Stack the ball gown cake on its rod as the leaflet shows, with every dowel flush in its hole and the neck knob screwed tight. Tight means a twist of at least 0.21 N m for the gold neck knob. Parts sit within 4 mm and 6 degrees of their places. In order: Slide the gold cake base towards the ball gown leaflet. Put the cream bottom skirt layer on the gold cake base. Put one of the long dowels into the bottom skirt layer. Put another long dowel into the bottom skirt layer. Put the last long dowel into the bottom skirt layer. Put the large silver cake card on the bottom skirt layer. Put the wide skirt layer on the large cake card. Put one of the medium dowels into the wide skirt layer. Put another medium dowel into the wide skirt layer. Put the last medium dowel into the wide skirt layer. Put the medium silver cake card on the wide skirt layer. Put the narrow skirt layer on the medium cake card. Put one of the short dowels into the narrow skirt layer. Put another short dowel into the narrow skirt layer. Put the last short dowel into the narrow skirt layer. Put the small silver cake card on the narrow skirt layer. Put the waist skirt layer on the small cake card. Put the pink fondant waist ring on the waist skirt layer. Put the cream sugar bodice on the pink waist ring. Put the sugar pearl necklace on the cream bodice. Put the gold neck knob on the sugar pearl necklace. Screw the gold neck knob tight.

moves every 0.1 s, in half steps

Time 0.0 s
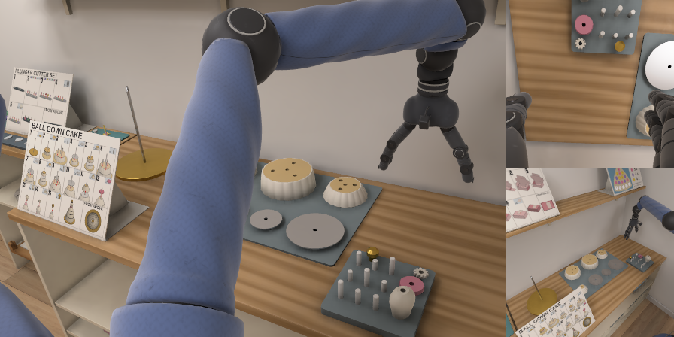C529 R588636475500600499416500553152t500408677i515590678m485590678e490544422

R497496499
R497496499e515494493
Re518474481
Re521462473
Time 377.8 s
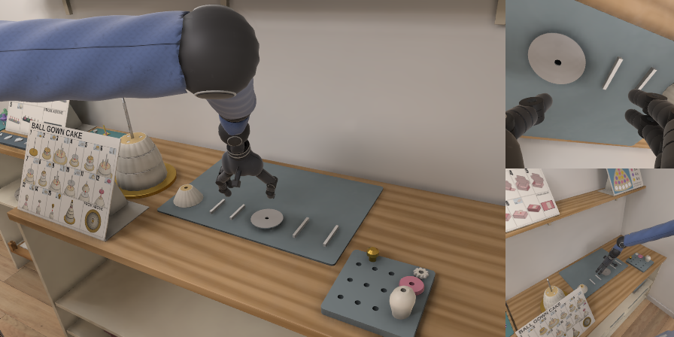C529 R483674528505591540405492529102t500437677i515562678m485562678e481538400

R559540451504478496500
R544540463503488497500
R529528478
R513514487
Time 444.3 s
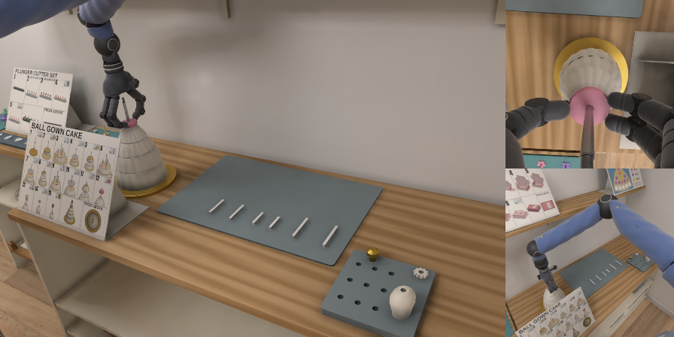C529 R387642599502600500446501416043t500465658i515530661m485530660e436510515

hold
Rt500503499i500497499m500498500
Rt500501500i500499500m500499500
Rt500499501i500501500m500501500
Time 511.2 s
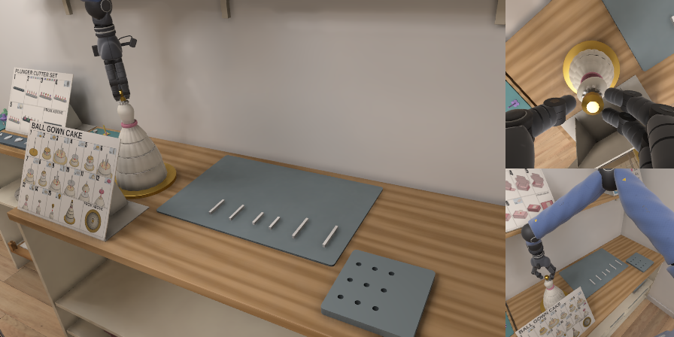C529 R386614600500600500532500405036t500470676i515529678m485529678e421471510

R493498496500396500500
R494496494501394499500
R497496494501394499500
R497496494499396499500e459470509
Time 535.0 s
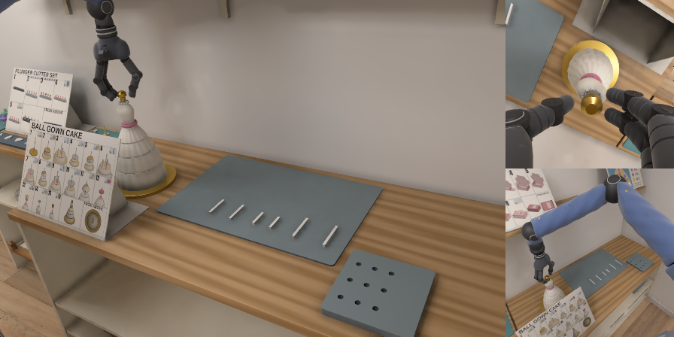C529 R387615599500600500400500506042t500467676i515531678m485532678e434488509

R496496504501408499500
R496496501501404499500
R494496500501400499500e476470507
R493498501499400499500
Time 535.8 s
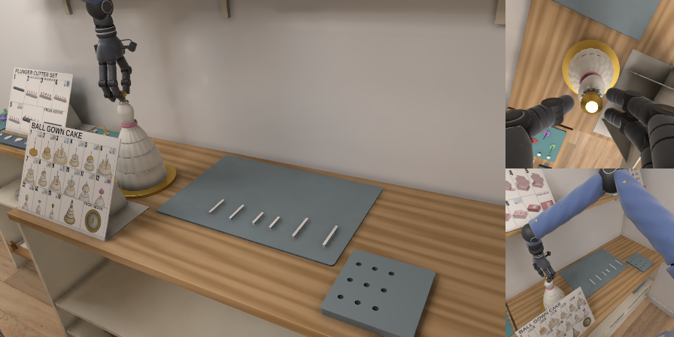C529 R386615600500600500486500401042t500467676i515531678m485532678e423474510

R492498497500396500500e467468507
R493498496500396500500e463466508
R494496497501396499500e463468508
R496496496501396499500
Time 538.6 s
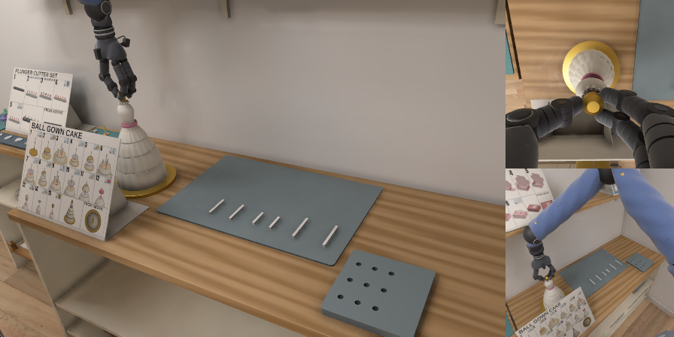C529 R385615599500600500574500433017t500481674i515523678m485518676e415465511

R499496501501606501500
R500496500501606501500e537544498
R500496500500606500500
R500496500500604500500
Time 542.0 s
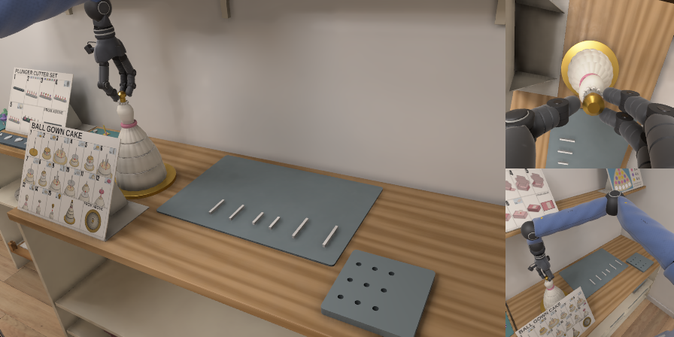C529 R386615598500600500541500591030t500474675i515528678m485525677e442507508

Rt500493502m500509501
Ri500501500m500503501
R496498499500496500500
R499498499500466500500t500499500e489462500
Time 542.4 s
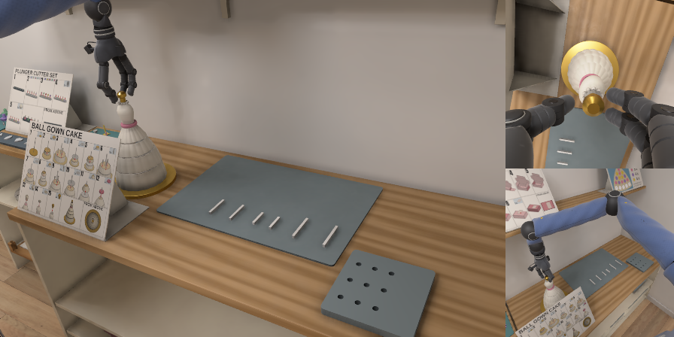C529 R386615598500600500541500591042t500468676i515532678m485533678e442507508

R499498499500430500500
R500494500501410499500e486458500
R501498499501406499500
R503494500500404500500
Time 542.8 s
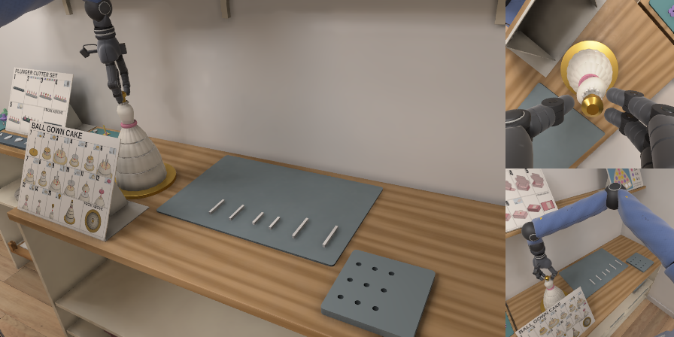C529 R386615598500600500481499598042t500467676i515532678m485532678e439497508

R501496501499402499500e487476504
R503498503500402497500
R497498503501400499500e482468504
R497496503500402500500e486476503
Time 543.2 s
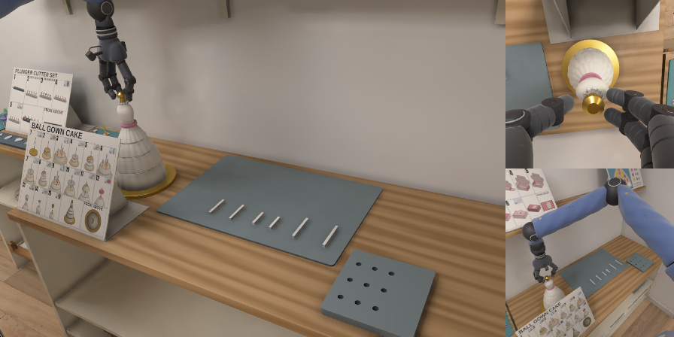C529 R387615598500600500426500567042t500467676i515532678m485532678e436491508

R497494503499408499500e490488504
R499496501500414497500
R497498503501410499500
R497498503500404500500e482478507
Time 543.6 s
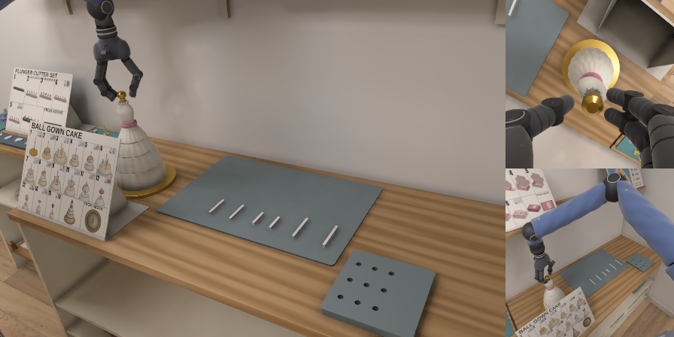C529 R387615599500600500400500496042t500467676i515532678m485532678e433487508

R494498503499402499500
R493496501501400499500e472466508
R493498501501400499500
R493496501501396499500
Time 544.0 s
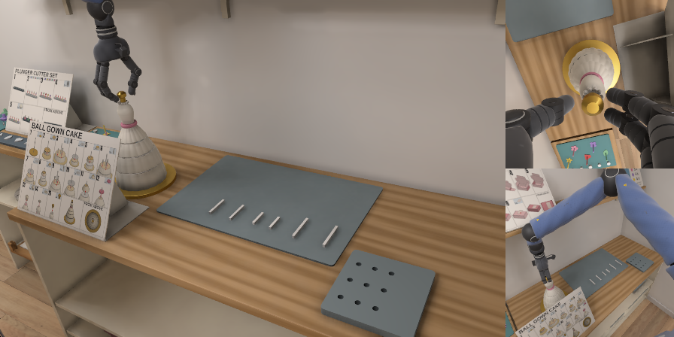C529 R387615600500600500430500429042t500467676i515532678m485532678e427479509

R494496500500396500500e469468508
R496496499499396499500
R493496498501394499500
R492498497501394499500e466468508
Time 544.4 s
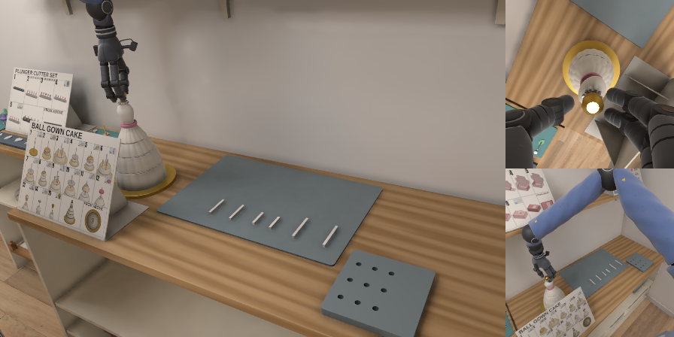C529 R386615600500600500491500400042t500467676i515532678m485532678e420471510

R493496496501396499500e462466509
R492496497500396500500e459470509
R494496497500394500500e460472508
R496498496501396499500
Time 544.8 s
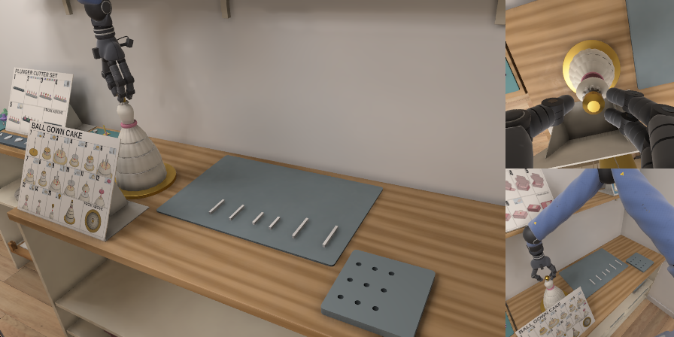C529 R385615599499600500572500430042t500467676i515532678m485532678e411462512

R496496496501396499500
R496498493499394499500
R497496494500396500500
R499496496500402500500e476488507
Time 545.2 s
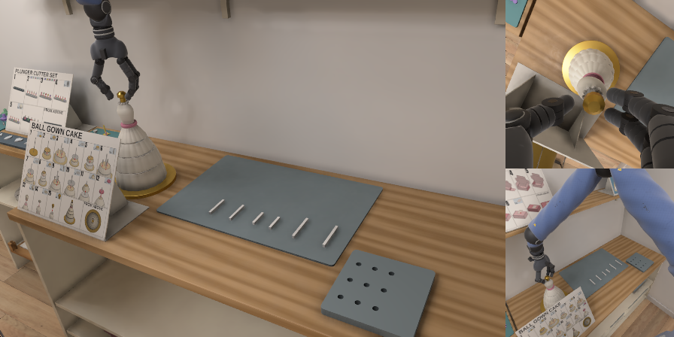C529 R385615598500600500600500501042t500467676i515532678m485532678e402456512

R499496496501418499500e491498506
R497498497500456500500
R497498500500488500500
R497498500
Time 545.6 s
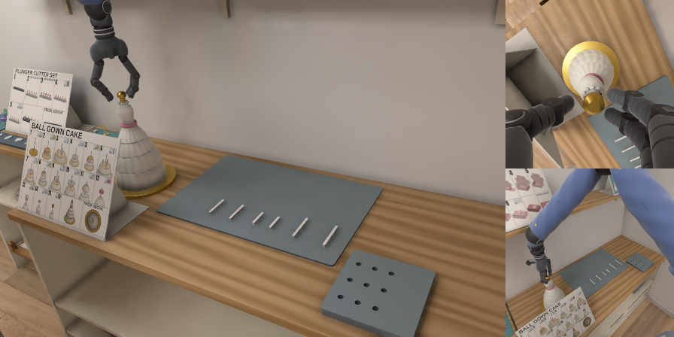C529 R385615598499600500592501538042t500467676i515532678m485532678e401454512

R496498499
Rt500506500i500493500m500493500
Rt500512500i500488500m500488500e514516503
Rt500512500i500488500m500488500
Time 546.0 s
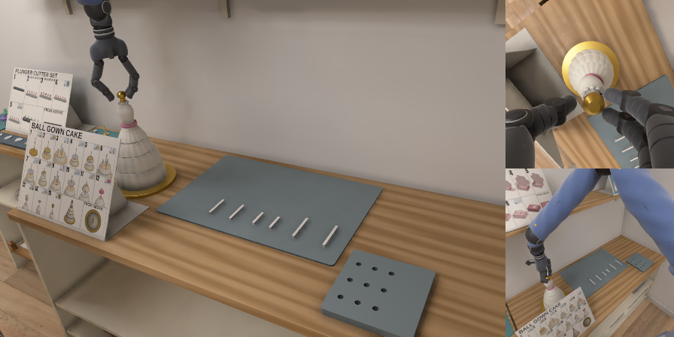C529 R385615598500600500592500538030t500473676i515526678m485526678e402455512

Rt500504499i500497499m500496499
Rt500510495i500491496m500492496
Rt500520490i500483493m500484493
R493498498500516500500t500524488i500479492m500481492
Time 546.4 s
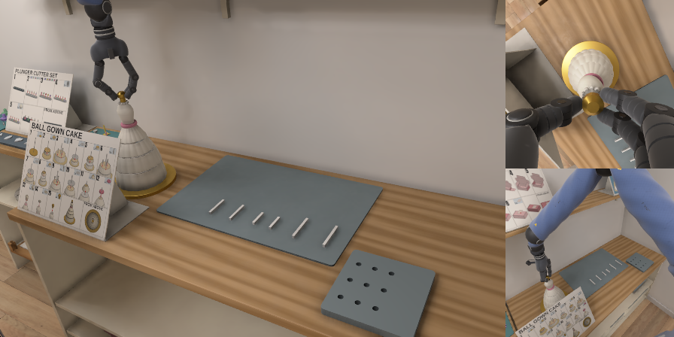C529 R385615598500600500593500538019t500480675i515522677m485521677e402455512

R494496500500556500500i500479492
R494496503500590500500t500525488i500476491m500478492
R496496504500606503500
R496496504500606503500m500479492
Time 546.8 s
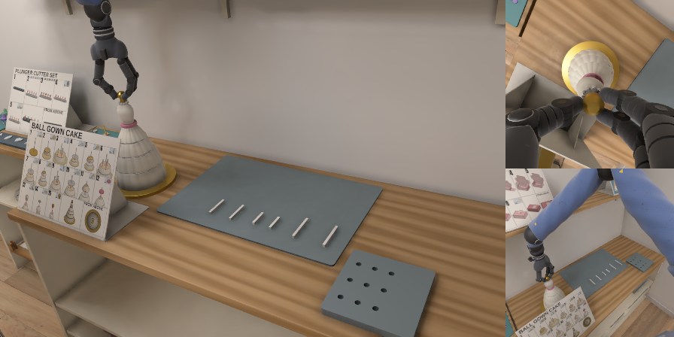C529 R385615599500600500600500493017t500481674i515522677m485520677e410461511

R497496503500606500500
R497496503500606500500
R497496503501606501500e538544499
R500496503501606501500
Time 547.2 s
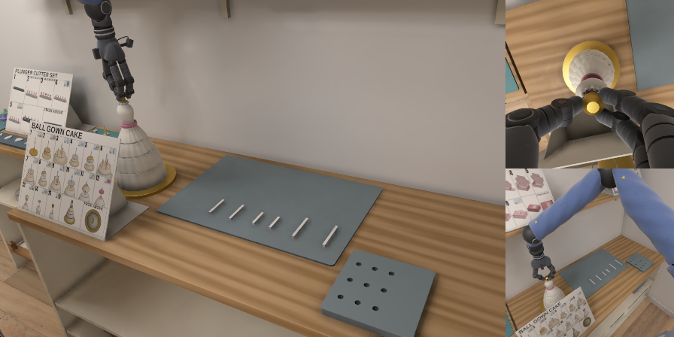C529 R385615599500600500565500424017t500481675i515521677m485519677e419469510

R500496503499608501500
R500496503499608501500e532546502
R500496500501608501500
R496496499501606501500i500481492m500477491
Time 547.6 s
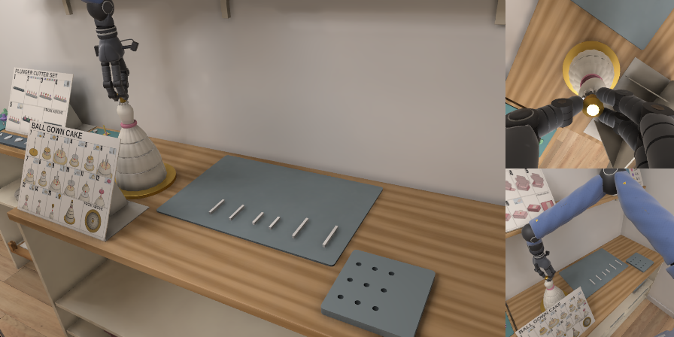C529 R387615600499600500483500401017t500481674i515517677m485523678e427478510

R494496500500604500500i500484493m500474490e525542500
R493496501500604500500i500488494m500472489
R491494503500604500500t500525488i500489495m500468487e520538500
R494496503500602500500i500492496m500466486e520538500
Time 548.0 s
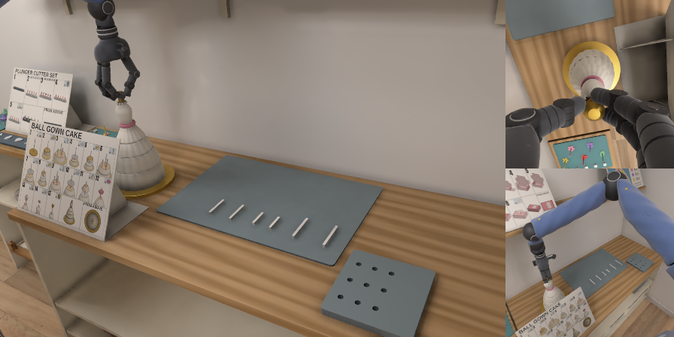C529 R387615599499600500426499433012t500484674i515510674m485527678e432486509

R497496503500602500500i500495498m500463485
R497496503501602499500t500521490i500498500e518536499
R500496503501602499500i500502501
R503498500500604500500t500517492i500505502m500468488e514534500
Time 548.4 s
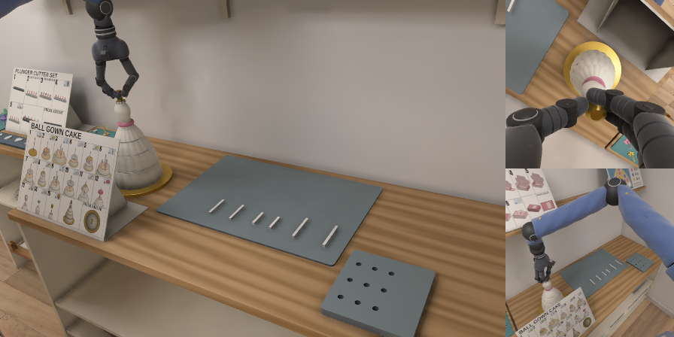C529 R386615599499600500401499510008t500488673i515505673m485531680e437493508

R504498496499604499500t500511495i500497498m500468489
R500498489499602499500t500507497i500497499m500470490
R500496489500600500500t500504498i500498499m500471490e511532500
R503498492500600500500t500501500i500501501m500472491e510530502
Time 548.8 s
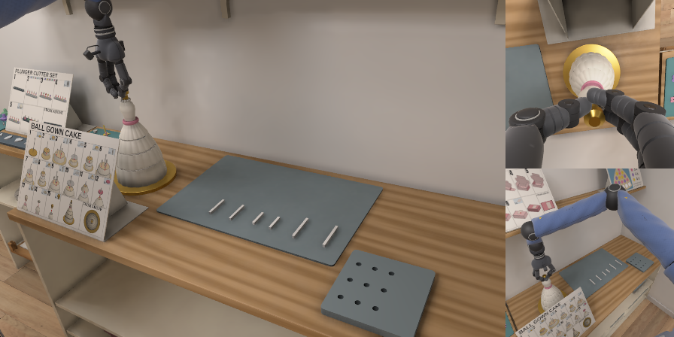C529 R386614599499600501434499575003t500491672i515505673m485528679e440500507

R502502493499598499500t500499501i500503501m500476492e507532504
R500504494497598500500t500502499i500503501m500483495
R500504494499598501500t500499500i500505502m500489498e506530503
R500502494499598501500t500490505i500510505m500498502
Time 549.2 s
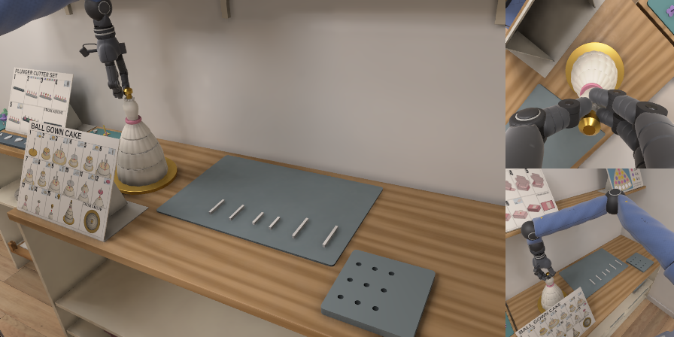C529 R386615598499600501500499600000t500492672i515509674m485519677e442506507

R496498496500586500500i500509504m500497501
R497496494500548500500m500499501
R497496494500516500500
Rt500499500m500496499
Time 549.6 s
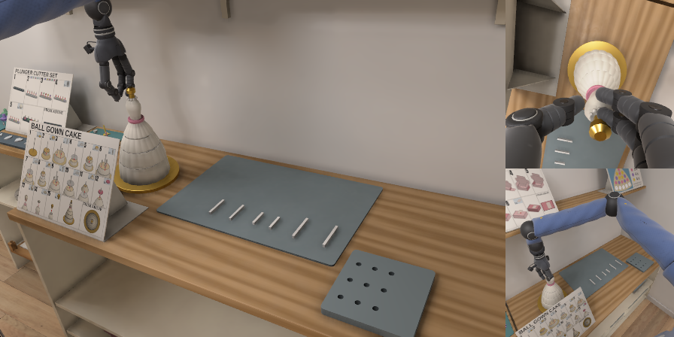C529 R385615598499600500538500592015t500481677i515517678m485521679e442509508

hold
hold
hold
hold
